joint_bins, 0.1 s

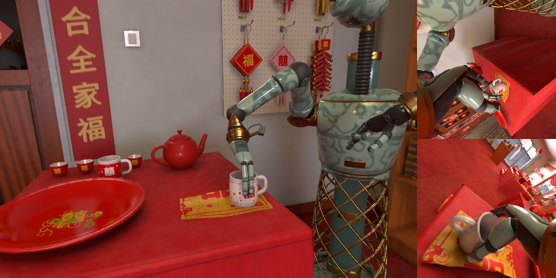R joints 131 -9 -45 99 -90 63 68, 445 -255 55, 0 0 -100, 87 50 0, 81, tips 13 -12 103, 18 93 102, 3 89 105. L joints 103 44 101 108 -59 -53 -93, 388 2 170, 63 -48 -61, 69 70 16, 30, tips 13 -10 105, 13 -69 105, 6 -37 62. Torso joints 482. Camera 1044 -22 327, -85 -48 -22, -49 87 -3

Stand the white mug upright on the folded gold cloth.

128 128 128 128 128 128 128 255 128 128 128 128 128 128 128 128 128 128 128 128 128 128 128 128 97 128 128 128 128 128 128 128 128 128 128
